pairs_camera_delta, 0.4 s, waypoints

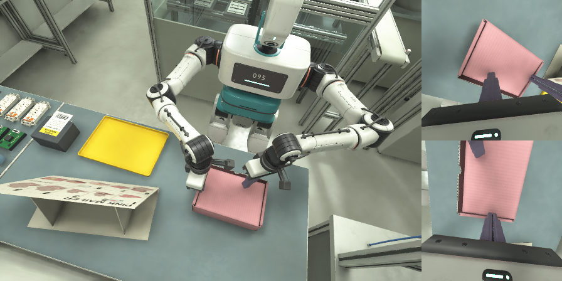R -34 164 784, -2 55 84, -28 80 -53, 2. L 128 157 788, -29 54 79, -89 15 -43, 0. Base. Camera 1701, 8 -53 -84

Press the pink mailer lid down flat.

R: position x=-55 y=-49 z=-8 rotation rx=-5.0 ry=-1.2 rz=+0.3 grip=+9 | L: position x=+56 y=+45 z=-14 rotation rx=+1.4 ry=+10.8 rz=+1.8 | base forward=+0 left=+0 turn_left=+0.0
